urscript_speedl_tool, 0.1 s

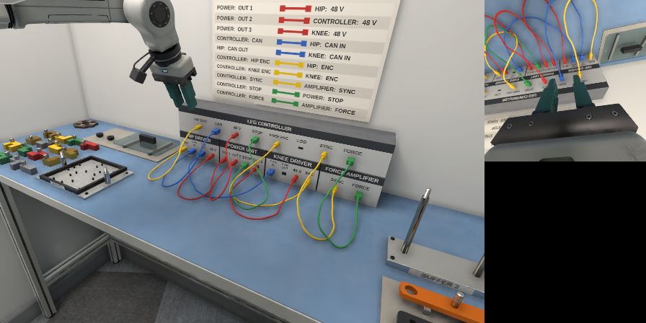R -140 177 705, 20 90 39, -89 0 45, 32. Base. Camera 407, 2 44 90, 100 -4 0

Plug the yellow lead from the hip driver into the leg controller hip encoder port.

speedl(in_tool([0.004, -0.002, -0.008, -0.01, 0.03, 0.01]), a=5)
rq_move(169)
set_base([0.000, 0.000, 0.00])
